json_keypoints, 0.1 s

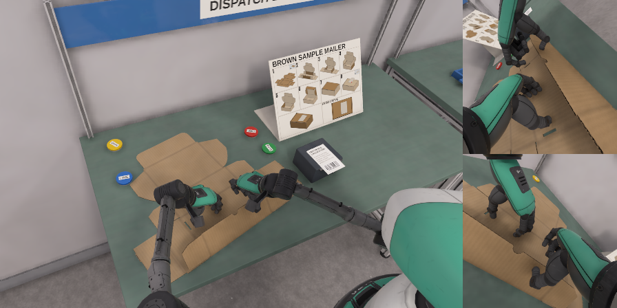R 515 -52 932, 5 1 -100, 99 15 5, 33, tips 16 14 109, 16 79 109, 6 43 74, -9 40 66, -21 39 60. L 547 63 897, 1 -1 -100, -10 100 -1, 61, tips 15 -9 124, 21 -85 125, 4 -84 125, -12 -85 122, -27 -84 111. Base. Camera 53 371 1834, 53 -41 -74, -55 -83 7
{"right": {"points": [509.0, -52.8, 1051.7, 488.8, -56.1, 930.5, 540.9, -47.9, 933.1], "thumb": [15.9, 13.6, 108.8], "index": [15.6, 79.3, 108.6], "middle": [6.1, 43.5, 74.1], "ring": [-9.5, 40.2, 66.4], "little": [-21.4, 39.4, 59.8]}, "left": {"points": [546.3, 63.8, 1017.1, 543.4, 103.4, 896.9, 551.1, 22.9, 897.4], "thumb": [15.1, -8.6, 124.2], "index": [20.9, -85.1, 125.2], "middle": [3.9, -83.8, 125.2], "ring": [-12.3, -84.6, 121.7], "little": [-26.9, -84.2, 110.6]}, "base": [0.0, 0.0, 0.000]}

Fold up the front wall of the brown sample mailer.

{"right": {"points": [524.0, -51.8, 1041.2, 503.6, -55.0, 920.2, 554.9, -47.0, 922.5], "thumb": [15.3, 14.2, 108.1], "index": [15.6, 79.5, 108.7], "middle": [6.1, 43.5, 73.8], "ring": [-9.5, 40.2, 66.5], "little": [-21.2, 39.4, 59.9]}, "left": {"points": [547.5, 64.0, 1003.8, 543.5, 102.7, 883.9, 550.9, 25.6, 883.8], "thumb": [14.1, -13.6, 124.2], "index": [20.9, -83.6, 125.6], "middle": [3.0, -88.4, 126.6], "ring": [-13.1, -84.8, 121.7], "little": [-27.3, -87.2, 109.8]}}
